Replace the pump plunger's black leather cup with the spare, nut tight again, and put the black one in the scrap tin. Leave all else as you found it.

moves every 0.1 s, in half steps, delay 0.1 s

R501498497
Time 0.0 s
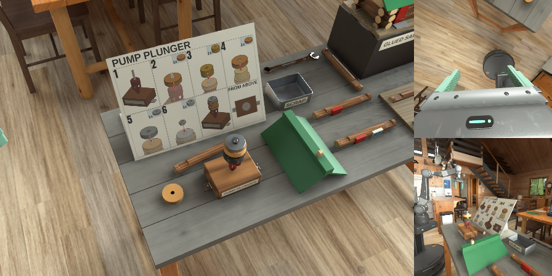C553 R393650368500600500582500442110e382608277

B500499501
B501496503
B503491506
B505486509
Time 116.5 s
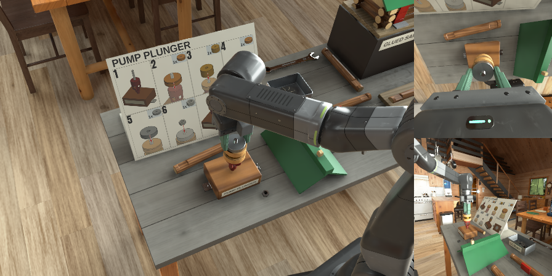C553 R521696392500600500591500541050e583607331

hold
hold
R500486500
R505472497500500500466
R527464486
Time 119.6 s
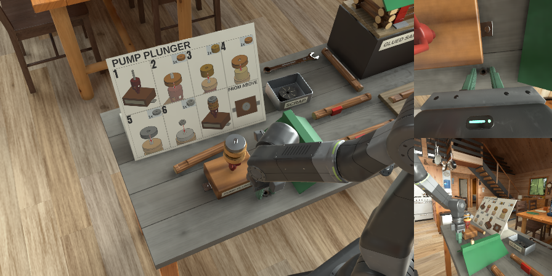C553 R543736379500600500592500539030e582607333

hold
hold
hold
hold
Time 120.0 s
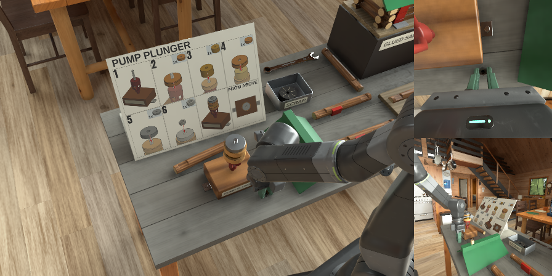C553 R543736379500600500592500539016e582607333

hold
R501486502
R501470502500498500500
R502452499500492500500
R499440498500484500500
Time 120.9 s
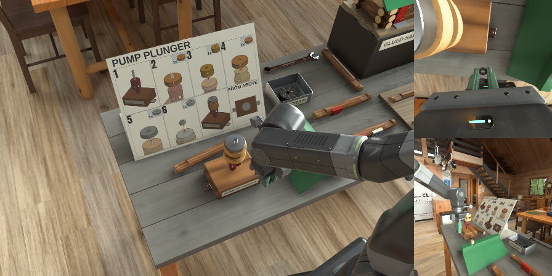C553 R543719379500600500581500559016e593605325

R496442505499460498500
R493444504500460500500
R491444505500462500500
R488444506500462500500
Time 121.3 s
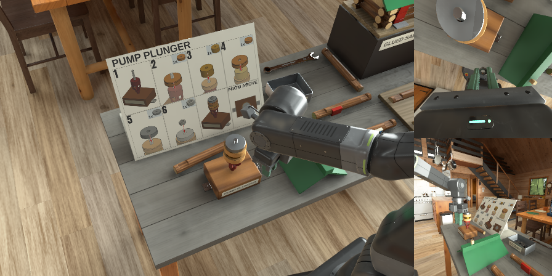C553 R541706380500600500560500580016e598605322

R485444510500462500500
R481446512500462500500
R478450514500460500500
R473454517500460500500
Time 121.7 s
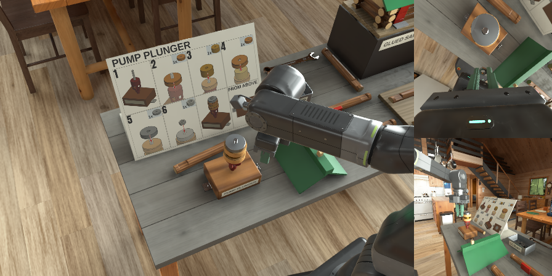C553 R538694382500600500535500594016e600605320

R465460520500462500500
R460468523500462500500
R455480526500462500500
R452492529500462500500
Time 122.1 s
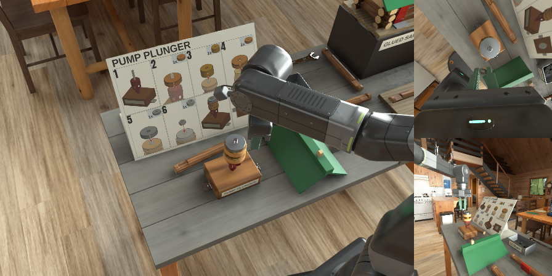C553 R530686387500600500506500600016e595605323

R456504527500464500500
R464512521500468500500
R479516511501478502500
R491516505501480502500
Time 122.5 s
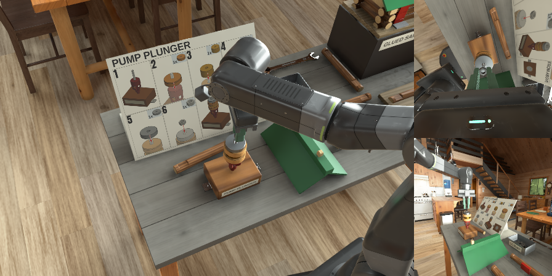C553 R521688392501600500481500598016e586606329

R500510500500450500500
R502504499500412500500
R502500499500392500500
R502498499500390500500
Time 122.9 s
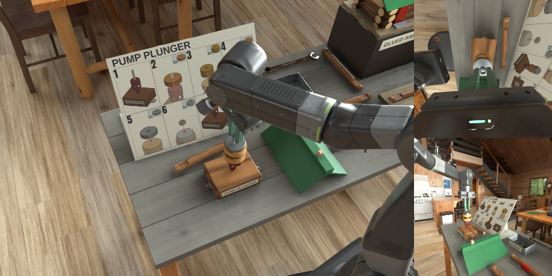C553 R520690392500600500439500579016e584606330

R500498500500390500500
R500500500500388500500
R502500499500388500500
R502498499500388500500
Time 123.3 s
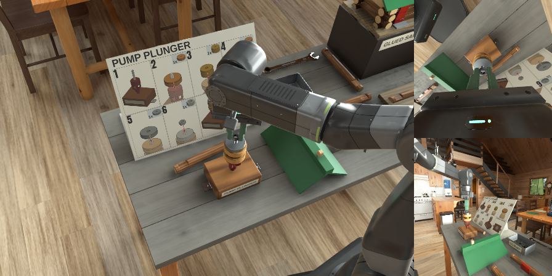C553 R520690393501600500400501508016e584606331

R502498499500388500500
R502500499498396501500
R502500499498436501500
R502498499501478502500
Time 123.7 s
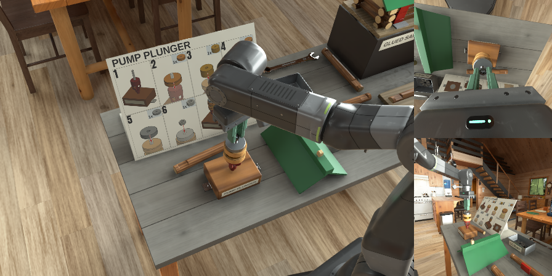C553 R520690392500600500423500436016e584606330

R502498499501496502500
hold
hold
R501504502
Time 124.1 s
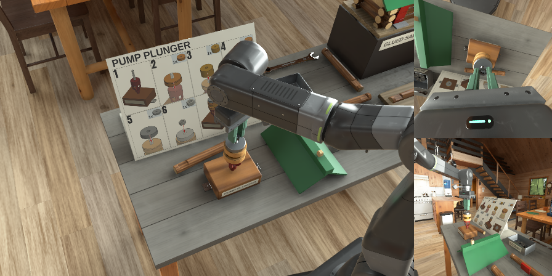C553 R521689392500600500426500433016e585606330

R501508502
R500510500
R500510500500508500500
R502506499500544500500
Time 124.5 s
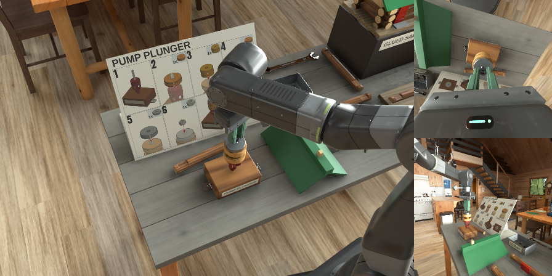C553 R520691393500600500425500434016e584606331

R500502500500586500500
R502502499500606500500
R502502499500610500500
R502502499500610500500
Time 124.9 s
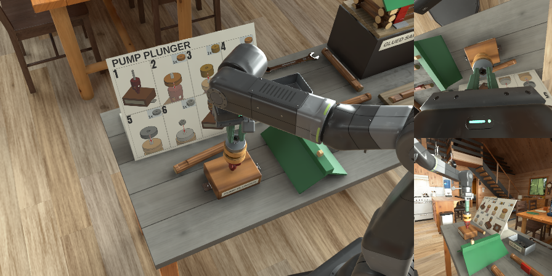C553 R520692393500600500401500489016e584607331

R502502499500610500500
R502502499500610500500
R502502499500610500500
R502502499500610500500
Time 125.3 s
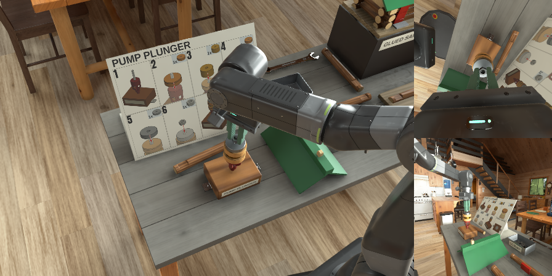C553 R521692393500600500424500565016e584606331

R502502499500610500500
R502502499500610500500
R502502499500610500500
R502502499500610500500
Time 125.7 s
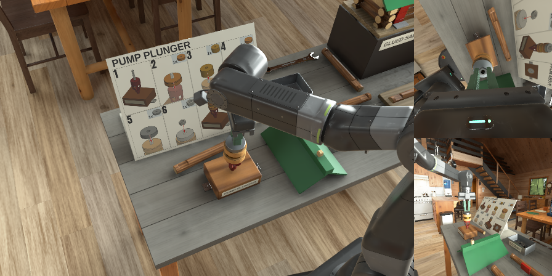C553 R521692392500600500495500600016e584606331

R502502499500610500500
R502502499500610500500
R502502499498610501500
R500502500498610501500
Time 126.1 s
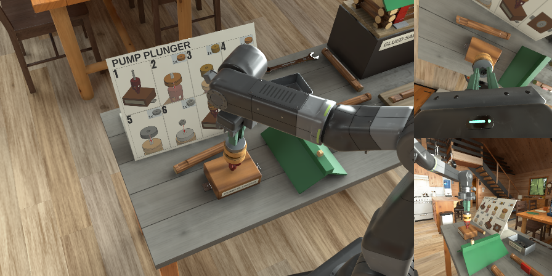C553 R521692392500600500569500573016e584606330

R500502500500610500500
R500502500500610500500
R500502500500610500500
R500502500500610500500
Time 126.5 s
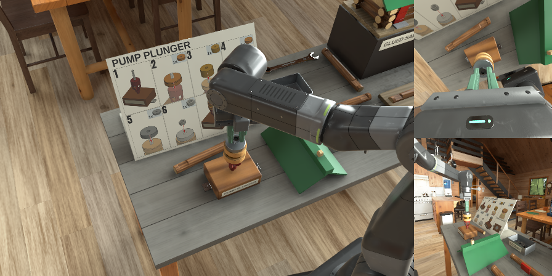C553 R520692392500600500600500500016e584607331

R500502500500610500500
R500502500500610500500
R500502500500610500500
R500502500500610500500
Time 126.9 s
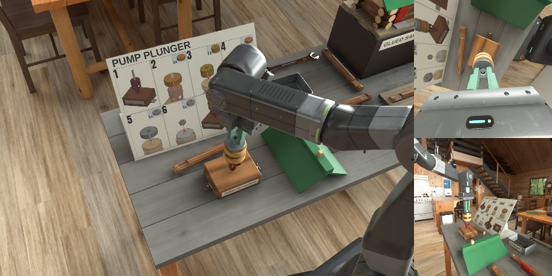C553 R520692392500600500569500428016e584607331

R500502500500610500500
R500502500500610500500
R500502500500604500500
R500498500500566500500
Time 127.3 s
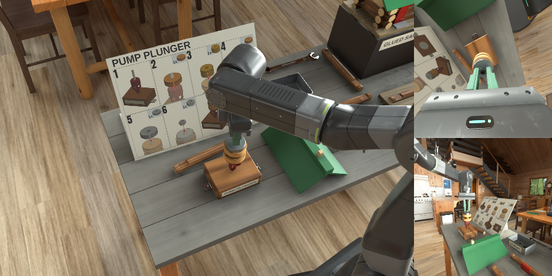C553 R520692392500600500495500400016e584607331

R500496500
hold
R500494500
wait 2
R502496499
R502498499501502502514
R502498499501502502511
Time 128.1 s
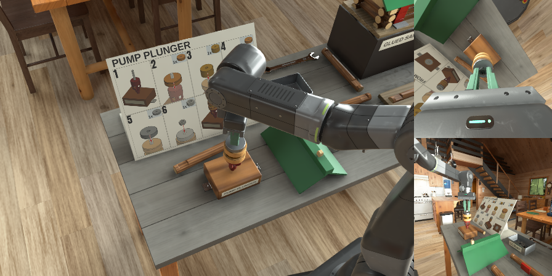C553 R520692393500600499476500403016e584607331

R502498499500500500500
hold
R502500499500492500500
R502500499500456500500
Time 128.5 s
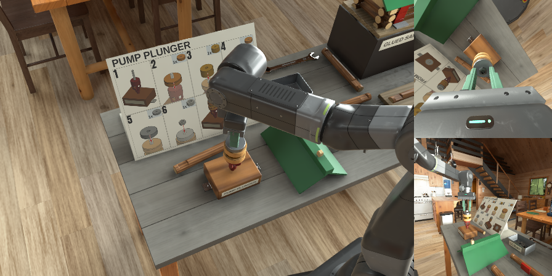C553 R520692393500600500476500403027e584607331

R502500499500416500500
R500500500500396500500
R502500499500392500500
R502498499500392500500
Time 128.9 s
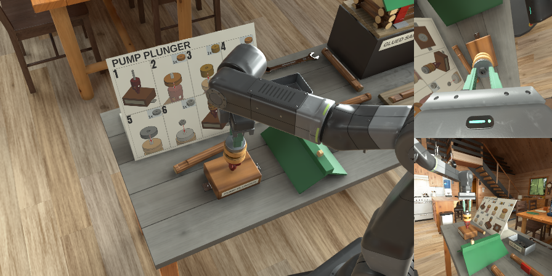C553 R520692393500600500527500404027e584607331

R502498499500392500500
R500498500500392500500
R502500499500392500500
R502500499500392500500
